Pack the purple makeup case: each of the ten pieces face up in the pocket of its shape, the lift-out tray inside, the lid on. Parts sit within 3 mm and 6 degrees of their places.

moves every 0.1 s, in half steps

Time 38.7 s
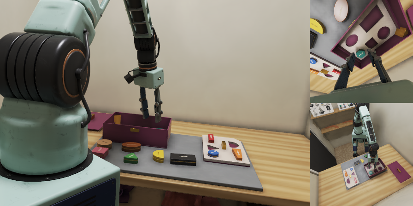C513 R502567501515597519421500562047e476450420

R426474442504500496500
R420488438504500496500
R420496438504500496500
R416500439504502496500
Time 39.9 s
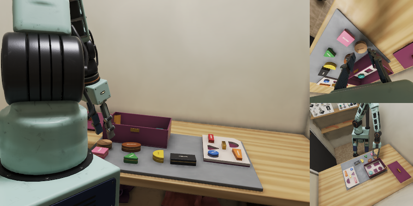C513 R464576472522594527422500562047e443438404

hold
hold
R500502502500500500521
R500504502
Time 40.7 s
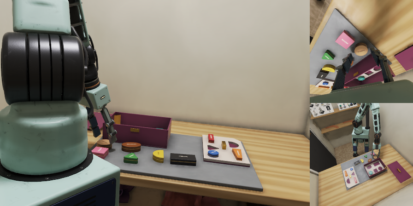C513 R464580472521594527422500562068e441440407

R500522500
R500516500
R500508500
hold
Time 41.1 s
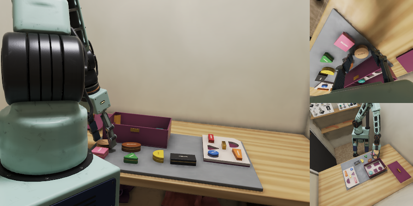C513 R464583472521594527422500562068e440442410

hold
R500500500
R500500500500500500472
hold
hold
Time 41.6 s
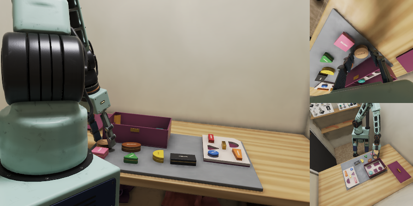C513 R464583472521594527422500562055e440442410

hold
hold
hold
R500498500
R500486500
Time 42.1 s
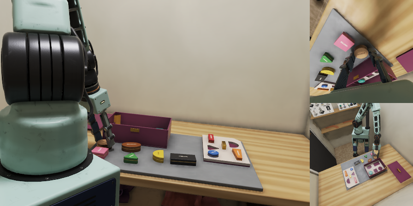C513 R464583472521594527422500562050e440442409

R500468500
R500444500e531466461
R500428504
R507426518500494500500
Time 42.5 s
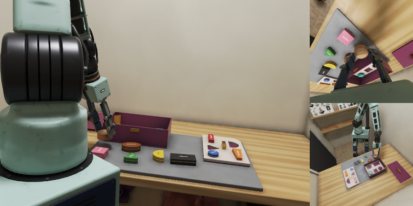C513 R464572473521594527422500562050e445436402

R513438536500486500500
R522458561500480500500
R527476581500474500500
R531490593500470500500
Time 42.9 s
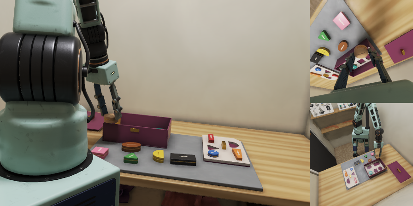C513 R469562485518594530413500550050e455434402

R533502593500468500500
R533514591502466500500
R529526585502468500500
R524540573502474500500
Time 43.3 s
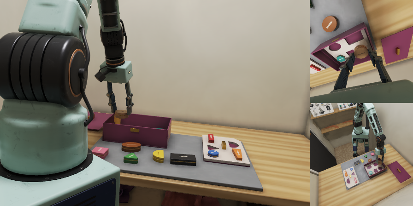C513 R476564504510594532404501528050e467443414

R520552557502478502500
R511550536504484502500
R504538516502490500500
R498518504
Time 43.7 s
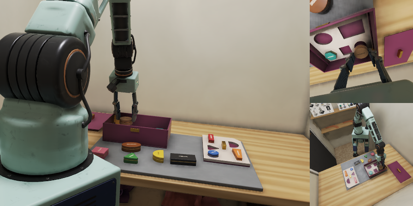C513 R479574513506594534401500516050e474452422

hold
hold
R500500500
R500502500
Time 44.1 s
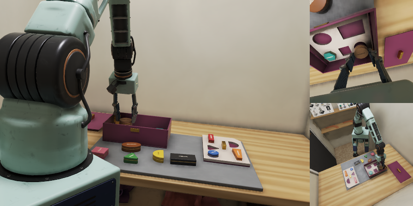C513 R479575513506594534401501515050e474452423

R500508500
R500516500
R500518500
R500518500
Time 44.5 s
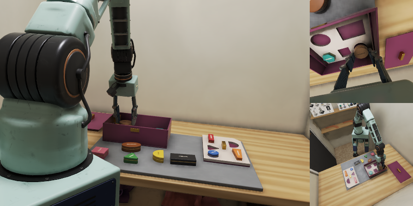C513 R479578513506594534401501515050e473454424

R500514498
R500510500
R500508500
R500510500
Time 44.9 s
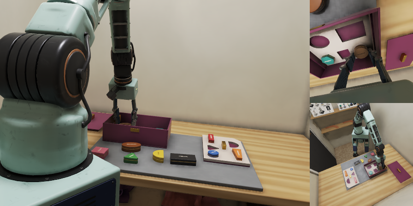C513 R479580513506594534401501515050e473455425

R500510500
R500510500
hold
R500502500
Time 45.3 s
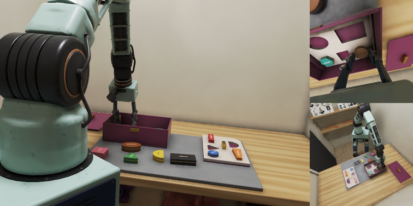C513 R479582513506594534401501515050e473456426

hold
hold
R500502500500500500514
R500502500500500500509
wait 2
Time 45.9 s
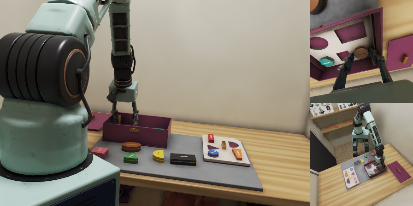C513 R479582513506594534401501515060e473456426

R500490500
R500476500
R502456490498498500500
R507440472496494500500
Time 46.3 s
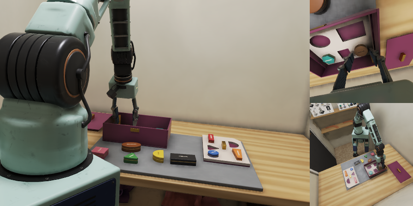C513 R479577512506594534401501515060e474453423

R512438450494490500500
R518448429494486502500
R519464413492484502500
R521480405490484500500
